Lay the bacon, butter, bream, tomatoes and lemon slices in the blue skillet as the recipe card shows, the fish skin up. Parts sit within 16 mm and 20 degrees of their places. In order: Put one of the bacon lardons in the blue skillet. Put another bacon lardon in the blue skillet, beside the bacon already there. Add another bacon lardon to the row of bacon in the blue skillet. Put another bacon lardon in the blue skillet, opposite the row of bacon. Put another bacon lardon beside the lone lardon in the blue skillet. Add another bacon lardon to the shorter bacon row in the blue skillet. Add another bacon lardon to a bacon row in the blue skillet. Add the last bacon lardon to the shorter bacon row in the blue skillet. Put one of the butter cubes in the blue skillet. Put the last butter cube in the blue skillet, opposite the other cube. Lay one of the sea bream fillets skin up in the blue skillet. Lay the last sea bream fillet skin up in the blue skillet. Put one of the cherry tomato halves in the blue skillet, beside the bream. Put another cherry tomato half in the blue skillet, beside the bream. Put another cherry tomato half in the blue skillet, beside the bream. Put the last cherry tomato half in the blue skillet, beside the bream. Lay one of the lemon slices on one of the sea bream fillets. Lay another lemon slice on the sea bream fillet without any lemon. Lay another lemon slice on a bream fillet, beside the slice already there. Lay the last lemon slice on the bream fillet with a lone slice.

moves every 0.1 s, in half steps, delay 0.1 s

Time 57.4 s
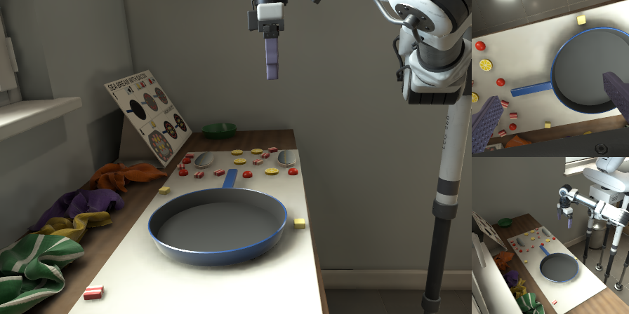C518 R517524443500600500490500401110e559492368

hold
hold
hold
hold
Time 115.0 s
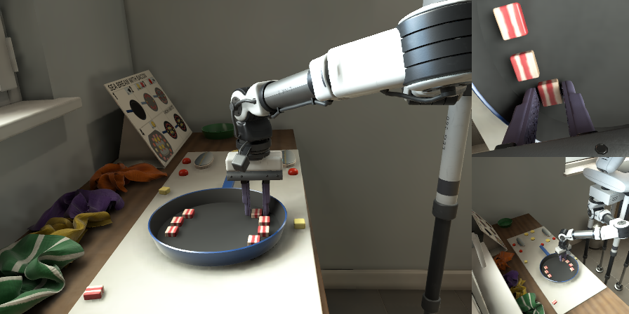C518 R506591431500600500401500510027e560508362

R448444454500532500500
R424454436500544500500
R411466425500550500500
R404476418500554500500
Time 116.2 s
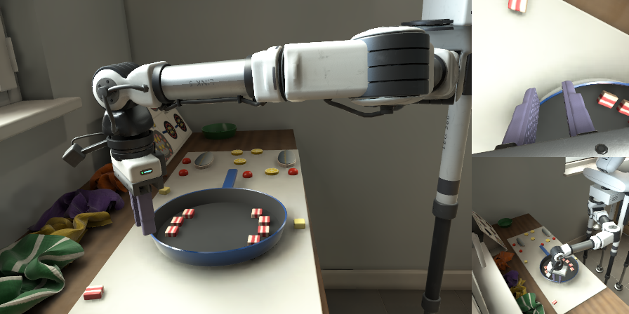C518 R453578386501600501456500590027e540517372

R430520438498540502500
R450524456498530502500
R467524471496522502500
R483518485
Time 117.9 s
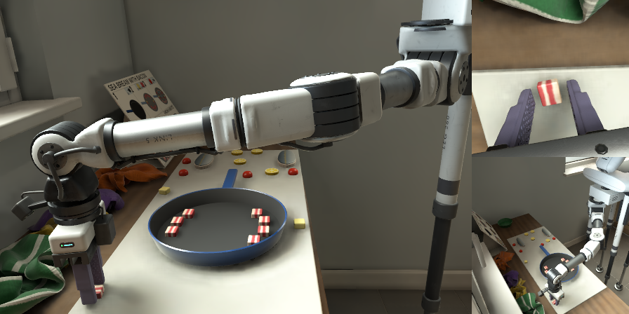C518 R440595373500600500491500600037e529529381

hold
hold
R500500500500500500482
hold
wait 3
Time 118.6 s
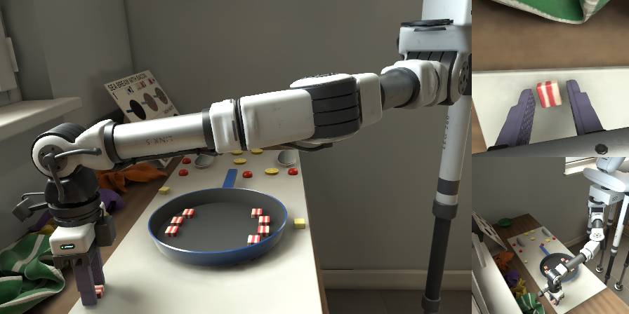C518 R440595373500600500491500600022e529529381

hold
R502490502
R505472506500498500500
R514460517500482500500
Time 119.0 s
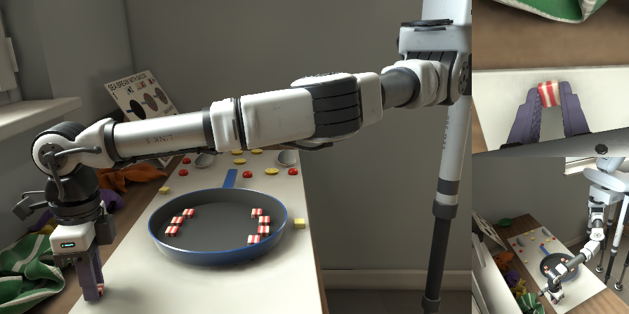C518 R440593374500600500491500600021e530527381

R527460534500456500500
R538466549500438500500
R545472556500430500500
R547480558502430500500
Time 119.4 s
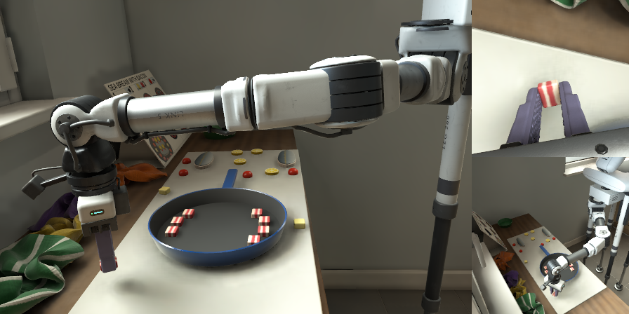C518 R447586383499600499454500589021e537521374

R547486560502430498500
R547488560502428498500
R548490562500428500500e523486484
R547494560500430500500e521488486
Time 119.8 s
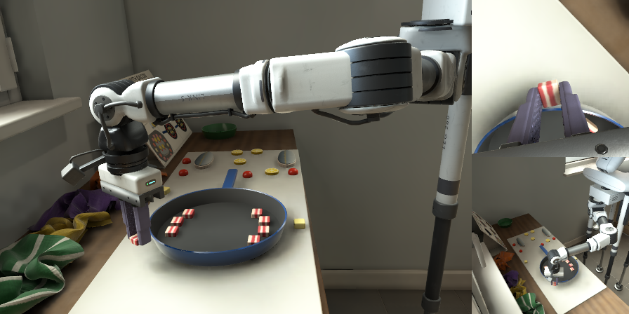C518 R457583395500600499416500555021e544517370

R545498558502432500500
R540502549502440500500
R531508537502452498500
R518510523500470498500
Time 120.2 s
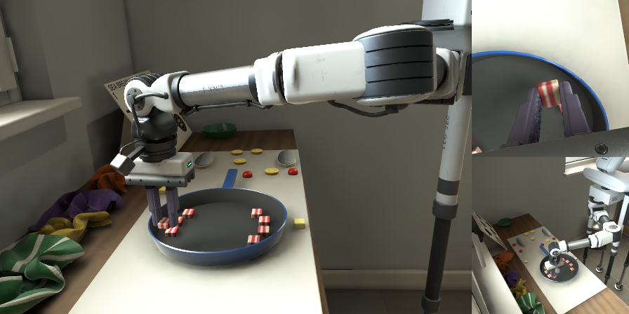C518 R465583405500600500401500516021e547514368

R507506511500486500500
R502502504
hold
hold
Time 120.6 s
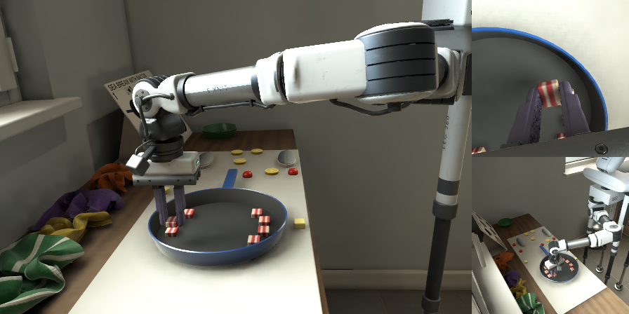C518 R466584407500600500400500509021e547514368

hold
R500522500
R500544500
R500552498
R500542500
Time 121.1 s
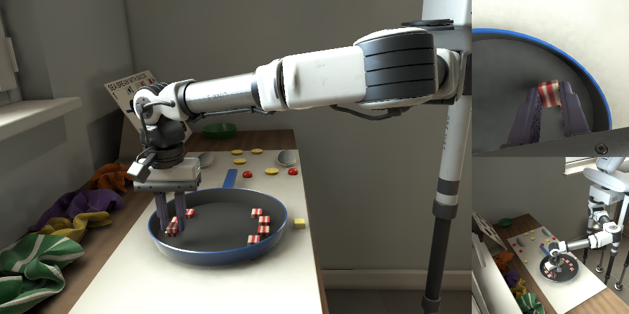C518 R466590407500600500400500509021e547517367

R500524500
hold
hold
R500500500500500500506
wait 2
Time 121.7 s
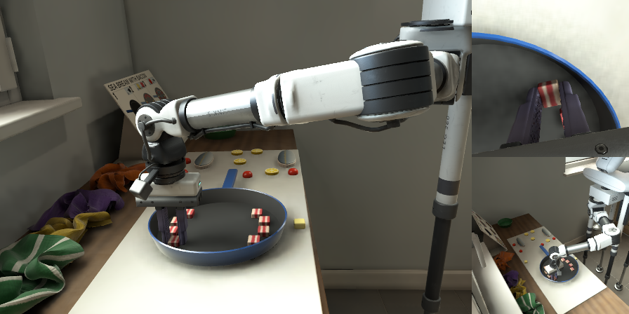C518 R466594407500600500400500509021e546519367

hold
hold
hold
R500496500
R500478504
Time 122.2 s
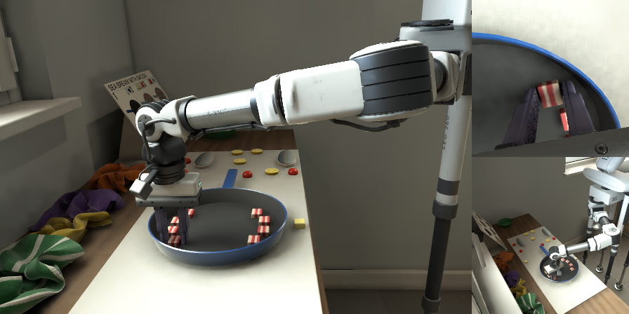C518 R466594407500600500400500509027e546519367

R499458512
R489446539500506500500
R478448572500512498500
R471458603500516498500
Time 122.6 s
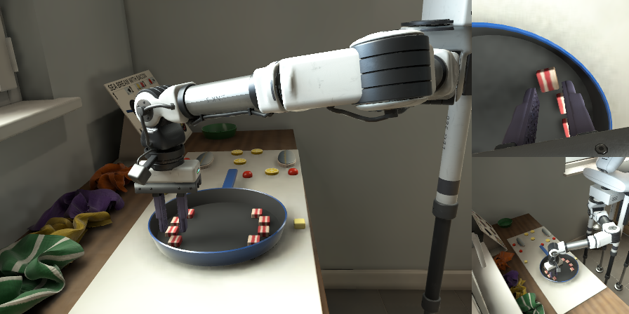C518 R465585412500600500401500512027e543514371

R466470619500516500500
R467480627500518500500
R465488630500518500500
R465496632500518500500
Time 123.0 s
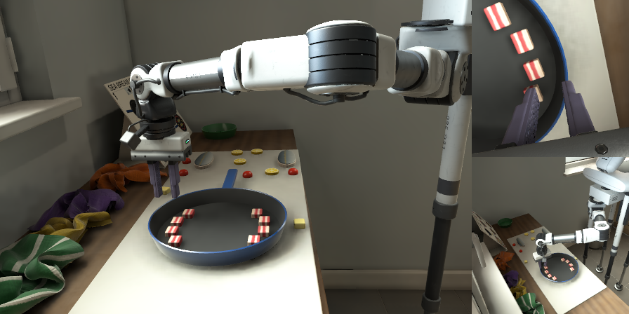C518 R458580437501600500403501524027e528512385

R465502630500518502500
R468510615500516502500
R473514599502512500500
R482518570502510500500
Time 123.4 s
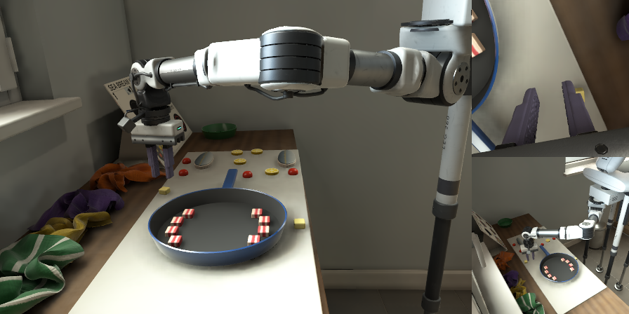C518 R451581462500600499407500535027e516515403

R490520543
R496514518500504502500
hold
hold
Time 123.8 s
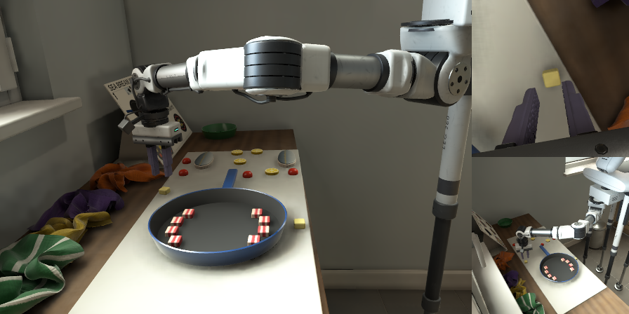C518 R449584470500600500408500540027e514516407

hold
hold
R498514502500500500510
R498530502
R500544502500502500500
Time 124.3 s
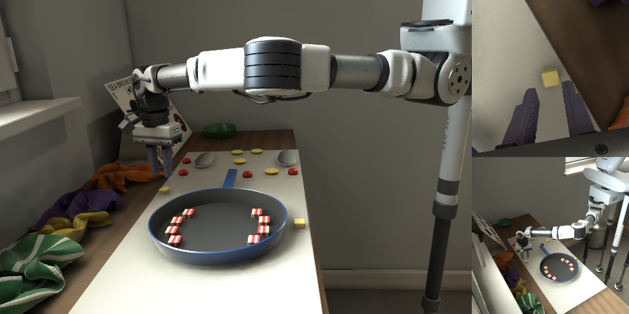C518 R449585470500600500408500540027e513518408

R500546500
R500540500
R500528500
R500514500
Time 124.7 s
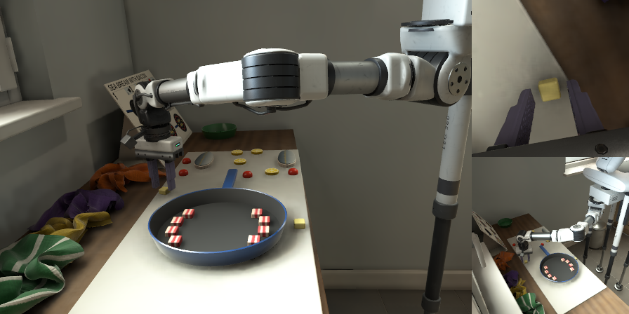C518 R449594470500600500409500540037e513522408

hold
R500500500
hold
R500500500500500500482
hold
R500500500
hold
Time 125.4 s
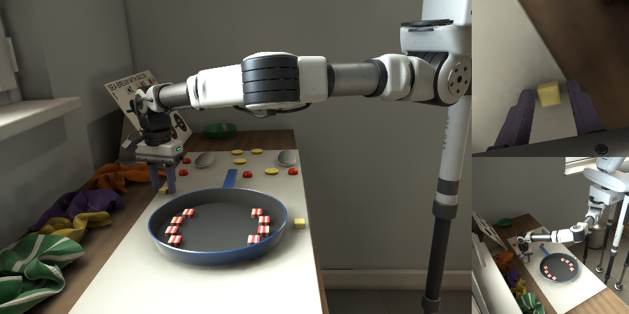C518 R449595470500600500409500540037e513522408

hold
hold
R500496500
R504480498
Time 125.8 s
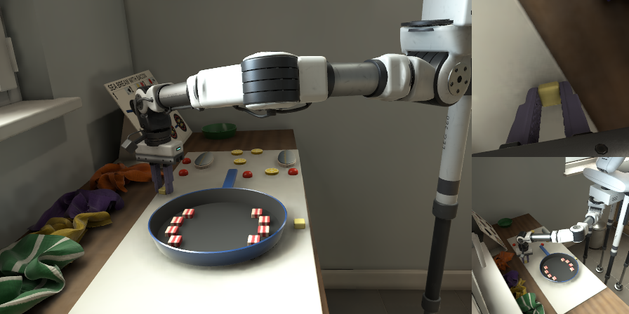C518 R449595470500600500409500540021e513522408

R511464491500498500500e507488485
R534454475500492500500
R559456459500486500500
R581460445500480500500
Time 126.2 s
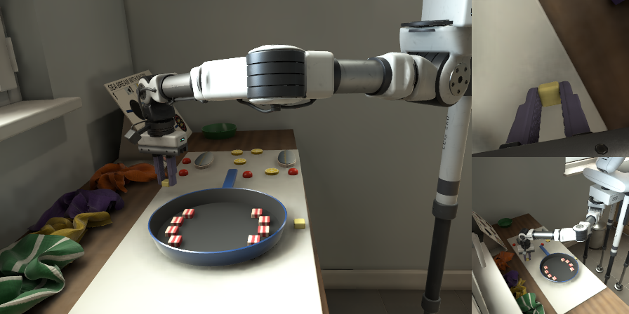C518 R456587466500600500407500536021e517517400

R595468436500478498500
R600480431500476498500
R599488433500476498500
R589496440500480498500
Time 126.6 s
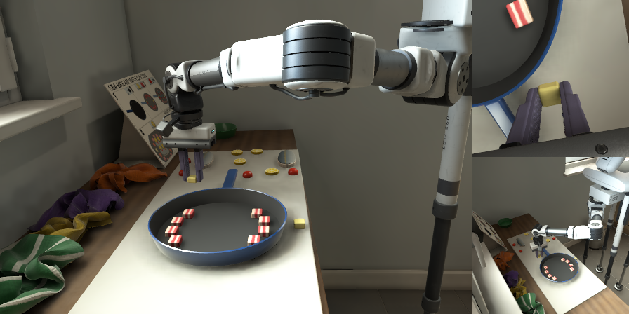C518 R475582452499600500402499520021e531510382

R576504447500484498500
R555510461500488498500
R536514475500490498500
R519510488
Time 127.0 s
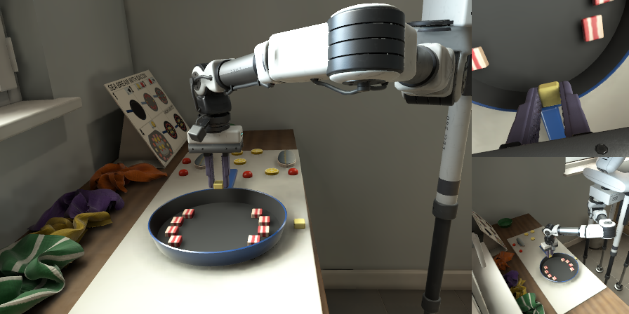C518 R487583444500600500401500510021e542508373

hold
hold
hold
R500522500
R498544500
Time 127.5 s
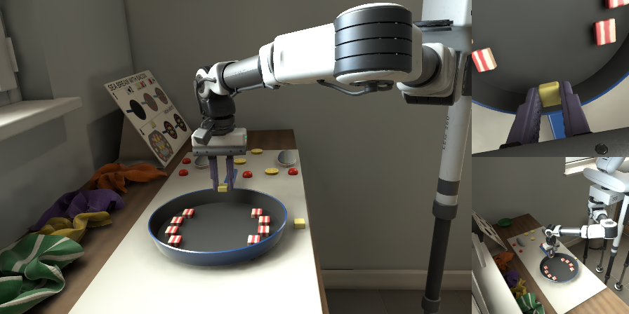C518 R488584443500600500400500510021e542509373

R498552500
R500544500
R500526500
hold
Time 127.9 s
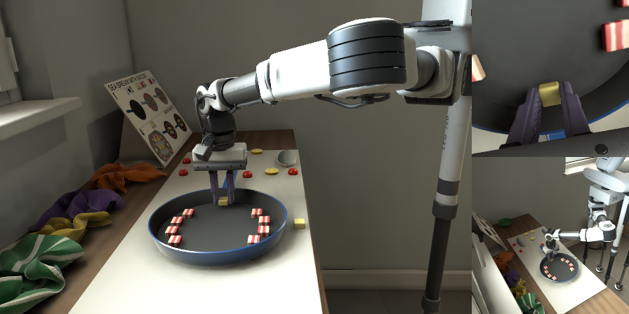C518 R488594443501600500400501510021e540513373

hold
hold
R500502500500498500516
hold
hold
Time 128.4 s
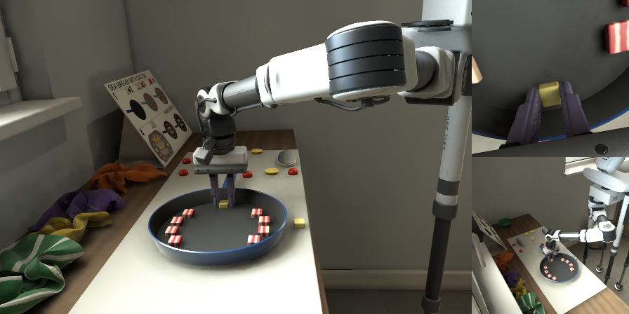C518 R488594443500600500400500509021e540513373

hold
hold
hold
R500486498e504504496
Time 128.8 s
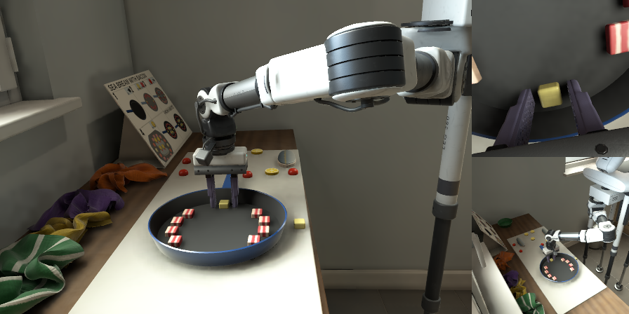C518 R488594443500600500400500509037e540513373

R502466498e509492493
R513452491500516500500e523478486
R534452477500542500500
R553462465500562500500
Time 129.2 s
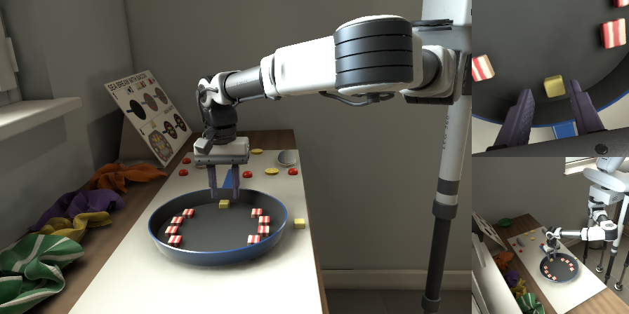C518 R491586441500600500402500522037e545510370

R565474460500574500500
R569482458500578500500
R571486458500578500500
R570492456500578498500
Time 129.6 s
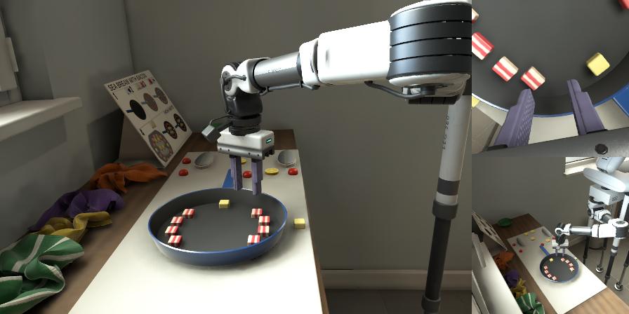C518 R505581432499600500428500569037e560509362

R570496456500578498500
R568500456500578498500e586520468
R569504458500578500500
R559510463500570500500
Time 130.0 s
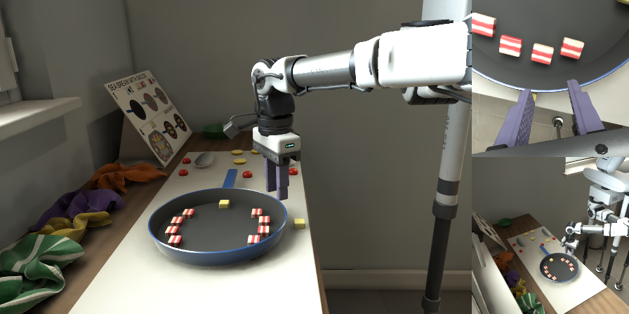C518 R519581423499600500476500597037e578512355

R546516470500558498500
R528514481500538498500
R511508493
R502502500500504500500
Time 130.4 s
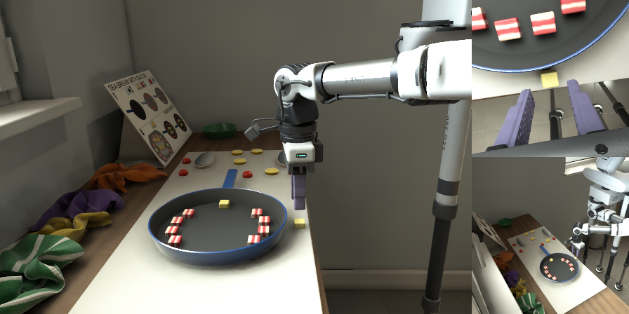C518 R526584419500600500504500600037e587515353

hold
R500500500
R500508498500500500500
R500522498500504500500
R500536498500508500500
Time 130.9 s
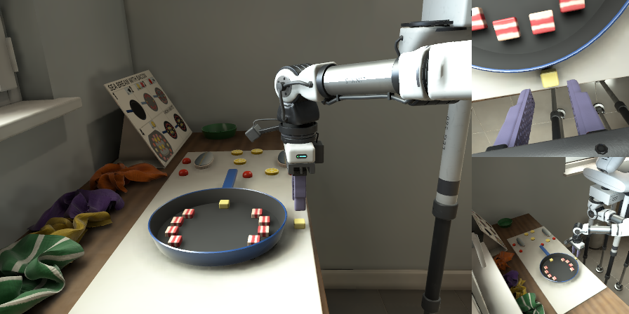C518 R526585419500600500505500600037e587516353

R500544500500508500500
R500544500500506500500
R500534500
R500522500
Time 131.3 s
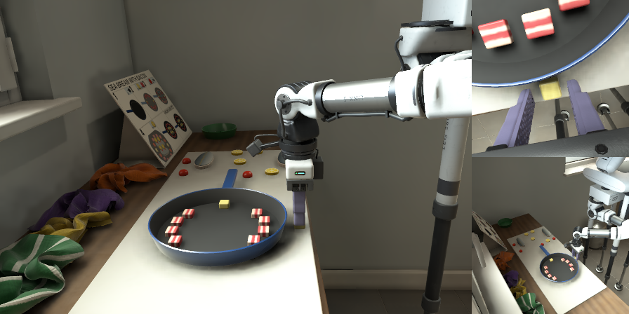C518 R526593419500600500510500599037e586520353

hold
hold
hold
R500500500500500500481
hold
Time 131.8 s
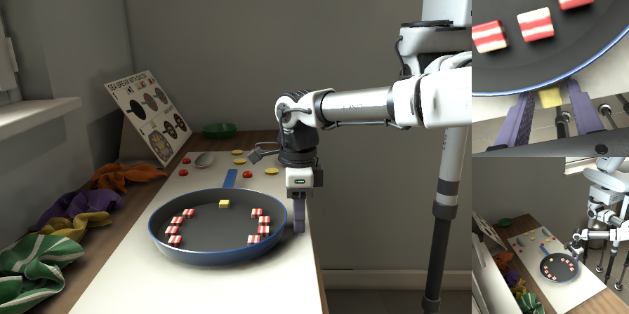C518 R526595419500600500510500599037e585520353

hold
hold
hold
hold
R500488500
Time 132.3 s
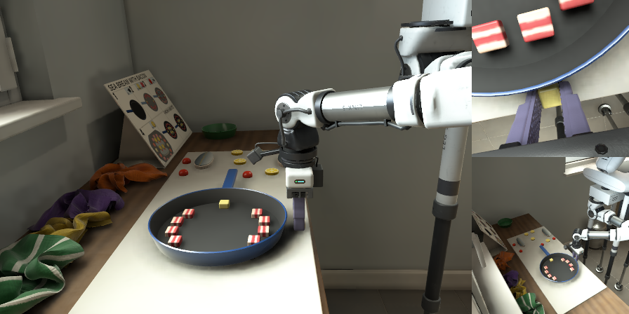C518 R526595419500600500510500599021e585520353

R500468498
R496444496500506500500
R489424493500516500500
R472426482500534500500
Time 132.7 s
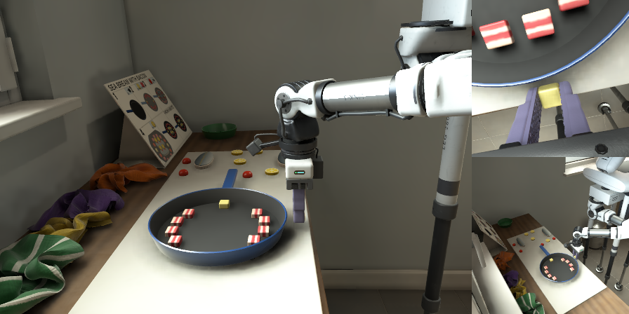C518 R525587419500600500513500599021e587515353

R451442472500554500500e488488503
R435462464500570500500e474506502
R426476458500576500500e464514503
R422488457498576500500e460514503
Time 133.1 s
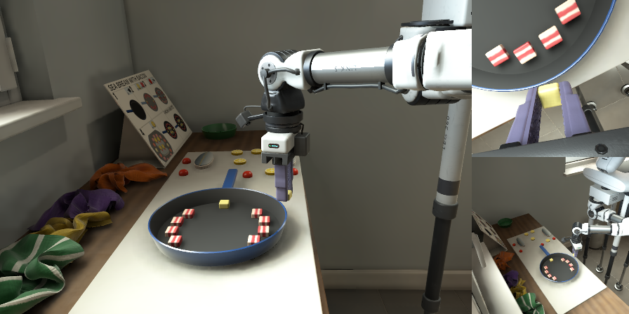C518 R515576412500600500551500586021e583514354

R420496457498574500500e454516506
R422504457498576500500
R422510455500576502500
R424518456500574502500
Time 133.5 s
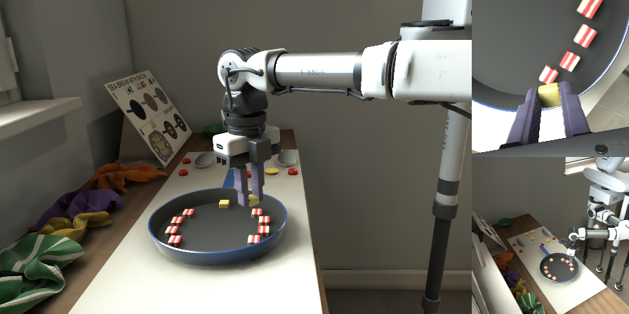C518 R499575403500600500588500547021e574518355

R426528458500572500500
R441534467498564500500
R462536479498550502500
R483528489498532502500
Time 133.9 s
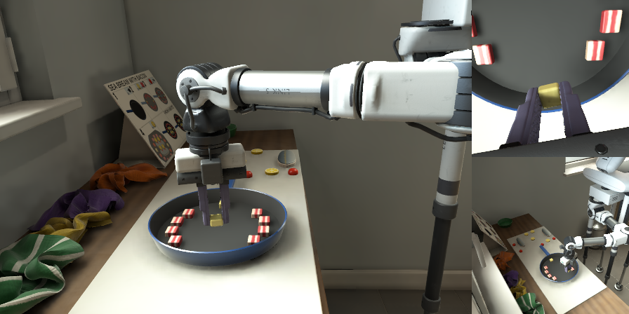C518 R485581396501600500600499501021e566523357

R493514495500516502500
hold
R500500500500500500500
hold
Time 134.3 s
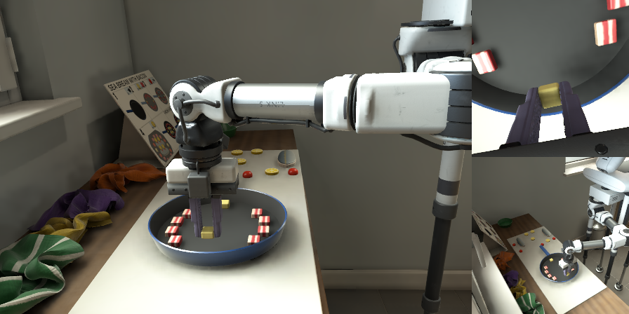C518 R484584395500600500600500490021e566524357

R500512502
R500532502
R500546502
R500548500
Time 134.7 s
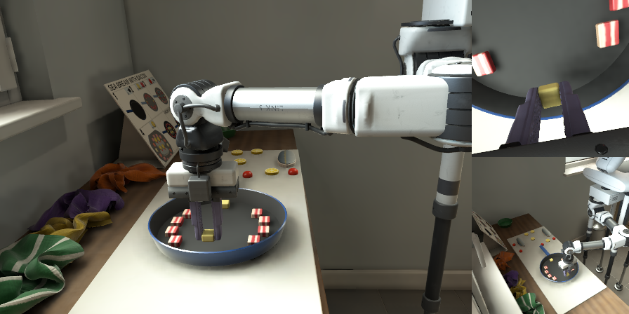C518 R484588395500600500600500491021e566527357

R500534500
R500516500
hold
hold
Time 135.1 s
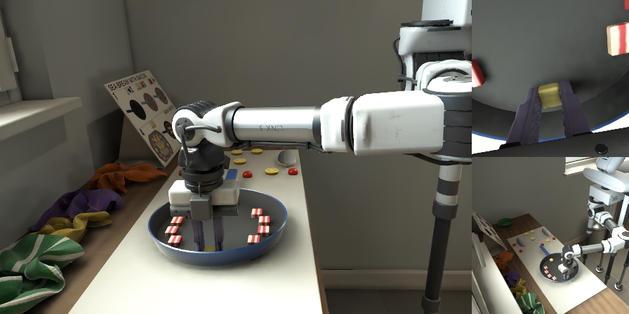C518 R484594395500600500600500491021e565529357

hold
R500500500500500500516
hold
hold
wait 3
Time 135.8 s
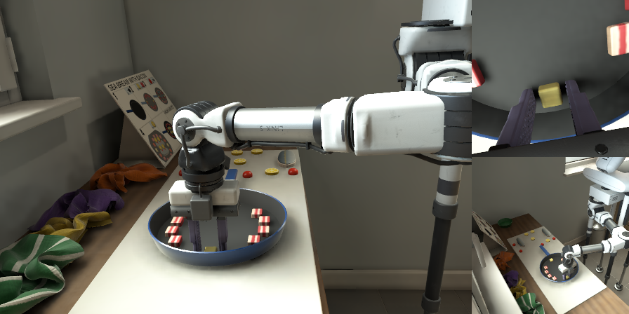C518 R484594395500600500600500491037e566529357

R500490504
R503470510
R511456529
R521452558
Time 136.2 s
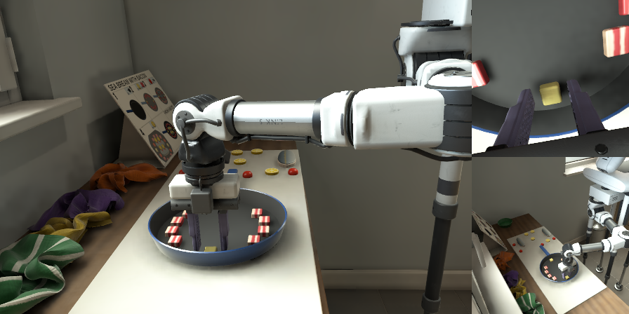C518 R485589398500600500600500491037e565526357

R534460587
R539466607e475488510
R545474619e467492513
R547480622
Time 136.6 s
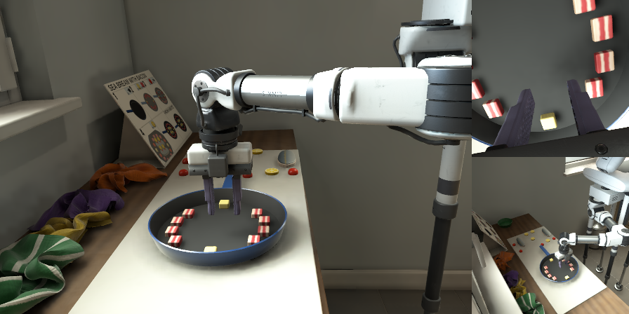C518 R492581419499600500600501491037e561522359

R549486622
R547488622
R547490622
R547492622
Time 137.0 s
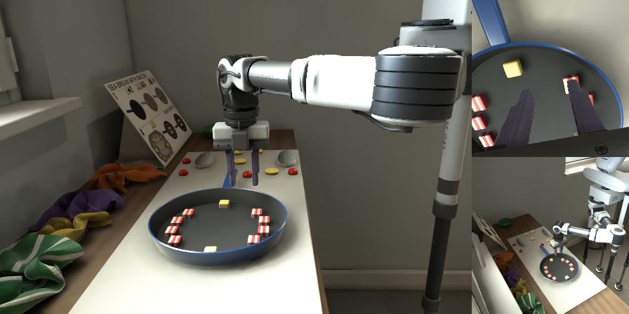C518 R502579444499600499600500491037e548519366

R547494622
R547496622502502500500
R547498622
R549500620
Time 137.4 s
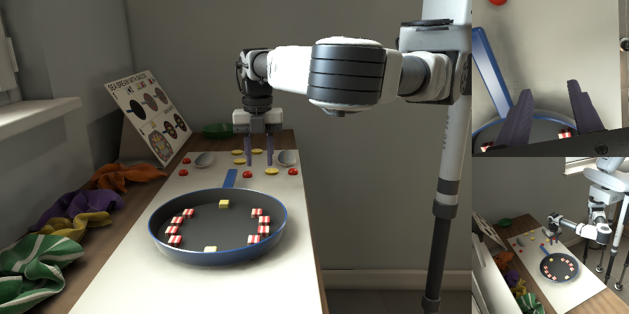C518 R512578469499600500599501490037e531516381

R549500620
R549502620
R547506622e433504624
R547510620
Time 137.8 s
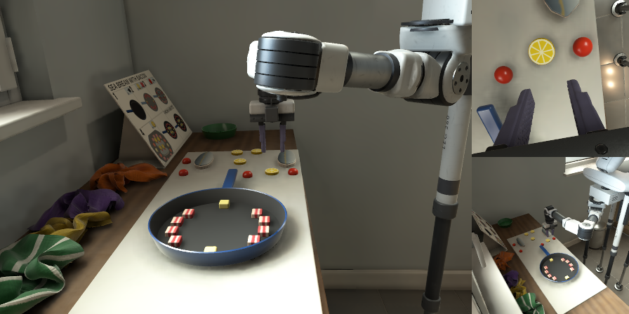C518 R522578494499600500599500490037e515515405

R542514613
R537514597
R531516576
R521518552
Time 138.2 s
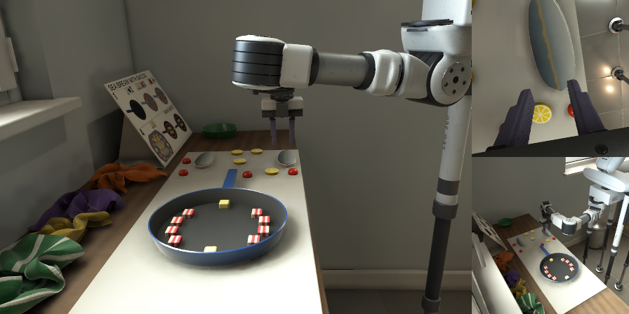C518 R530581515500600500599500490037e508516428

R511516531
R505510512
hold
hold
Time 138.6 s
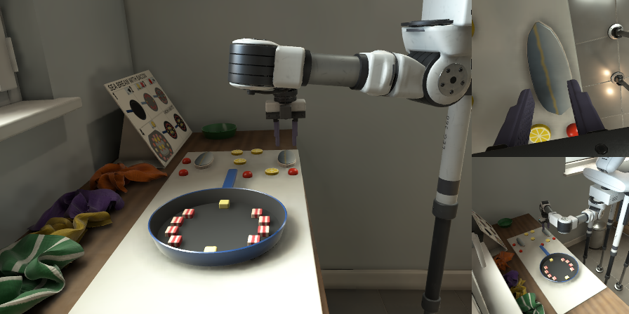C518 R532584519500600500599500490037e507517432

hold
hold
R500500500500502500531
hold
hold
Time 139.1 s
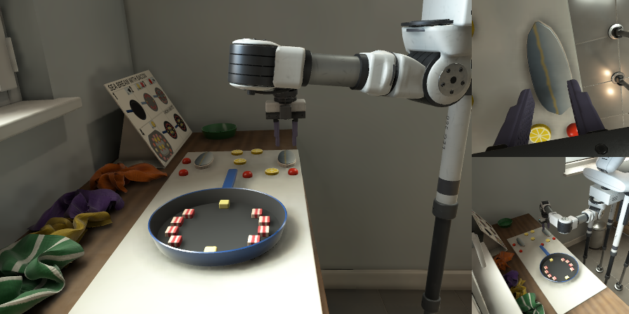C518 R532584519500600500599500489037e507517432

hold
hold
hold
hold
